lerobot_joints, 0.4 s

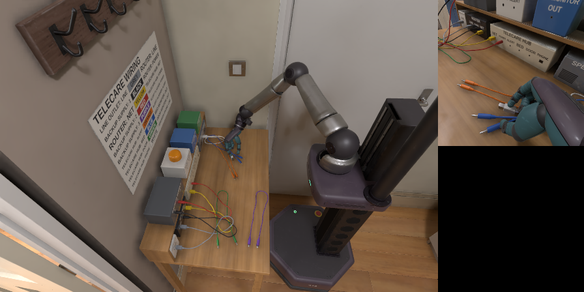R joints 60 69 26 80 27 50 -82, 494 -197 829, -21 46 -86, 91 42 0, 14, tips 15 26 124, 15 67 125, 6 43 74, -10 41 66, -22 39 59. Torso joints 732. Base. Camera 394 685 1845, 14 -67 -73, -99 -13 -6
{"j1.pos": 59.5, "j2.pos": 69.4, "j3.pos": 25.6, "j4.pos": 79.9, "j5.pos": 27.1, "j6.pos": 50.2, "j7.pos": -82.4, "grip.pos": 15, "thumb_x.pos": 15.2, "thumb_y.pos": 26.0, "thumb_z.pos": 124.5, "index_x.pos": 15.5, "index_y.pos": 67.0, "index_z.pos": 125.1, "middle_x.pos": 6.4, "middle_y.pos": 43.2, "middle_z.pos": 73.9, "ring_x.pos": -9.6, "ring_y.pos": 40.5, "ring_z.pos": 66.2, "little_x.pos": -21.7, "little_y.pos": 39.0, "little_z.pos": 59.3, "t1.pos": 731.5, "forward.pos": 0.0, "left.pos": 0.0, "turn_left.pos": 0.0}

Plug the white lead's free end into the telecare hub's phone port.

{"j1.pos": 58.2, "j2.pos": 70.1, "j3.pos": 25.6, "j4.pos": 78.7, "j5.pos": 27.1, "j6.pos": 50.0, "j7.pos": -81.5, "grip.pos": 15, "thumb_x.pos": 14.5, "thumb_y.pos": 26.5, "thumb_z.pos": 124.2, "index_x.pos": 14.7, "index_y.pos": 68.1, "index_z.pos": 125.3, "middle_x.pos": 6.2, "middle_y.pos": 43.8, "middle_z.pos": 73.8, "ring_x.pos": -9.6, "ring_y.pos": 40.5, "ring_z.pos": 66.3, "little_x.pos": -21.5, "little_y.pos": 39.0, "little_z.pos": 58.6, "t1.pos": 731.2, "forward.pos": 0.1, "left.pos": 0.0, "turn_left.pos": 0.0}
